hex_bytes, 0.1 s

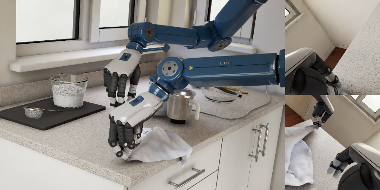R -30 433 1592, 1 100 1, -50 1 -87, 46, tips 21 33 176, 34 100 178, 9 100 178, -14 57 94, -30 56 85. L -14 495 1265, -2 100 5, 91 0 42, 0, tips 21 -59 177, 34 -69 178, 9 -70 178, -14 -61 79, -31 -60 72. Camera 532, 2 24 97, 100 -8 0

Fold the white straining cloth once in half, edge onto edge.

800800800800800800AA4800800800800800800800800800800800800800800800800800800800800800FFF800800800800800800800800800800800800800800800
